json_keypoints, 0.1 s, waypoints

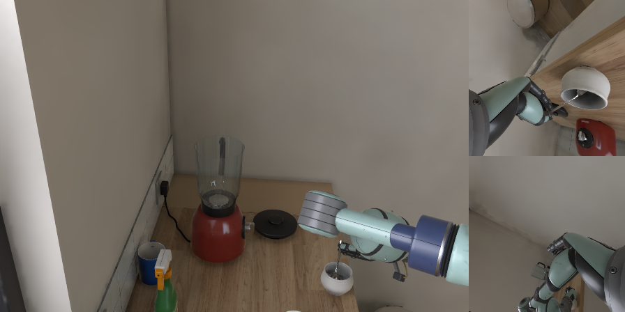R 421 -81 1398, -30 95 8, 95 31 -8, 96, tips 15 -12 123, 21 106 124, 4 106 125, -13 107 122. L 438 415 1008, 31 95 -7, -61 25 75, 0, tips 15 -41 124, 23 -53 125, 6 -53 125, -10 -43 56. Camera -649 676 1876, 88 5 -48, 7 -100 3
{"right": {"points": [457.6, -194.6, 1388.4, 366.3, -98.6, 1403.4, 476.2, -62.7, 1393.5], "thumb": [15.0, -11.9, 123.1], "index": [21.1, 105.6, 124.2], "middle": [4.0, 106.2, 125.3], "ring": [-12.5, 106.7, 121.6]}, "left": {"points": [401.1, 300.9, 1016.7, 432.2, 417.2, 1016.0, 444.4, 412.1, 1001.0], "thumb": [15.2, -41.1, 123.9], "index": [23.2, -53.2, 124.9], "middle": [5.6, -52.8, 124.7], "ring": [-9.9, -42.9, 55.8]}}

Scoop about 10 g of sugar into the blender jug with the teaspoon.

{"right": {"points": [458.2, -194.5, 1387.5, 366.9, -98.5, 1402.4, 476.8, -62.6, 1392.7], "thumb": [14.9, -11.9, 123.1]}, "left": {"points": [403.5, 299.7, 1012.9, 434.3, 416.1, 1011.7, 445.1, 411.3, 995.6], "thumb": [15.3, -55.0, 118.8], "index": [21.5, -45.2, 121.6], "middle": [5.5, -45.9, 121.2], "ring": [-9.9, -42.5, 56.0]}}
